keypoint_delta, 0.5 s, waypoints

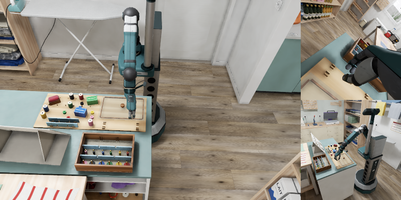R -47 1027 833, 0 100 0, 3 0 -100, 14, tips 15 32 125, 22 61 126, 4 61 125. Base. Camera 1133, 4 73 68, 100 -6 0

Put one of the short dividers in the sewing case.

R501500499500500505500500496t500499500i500500500m500500500 B551500500
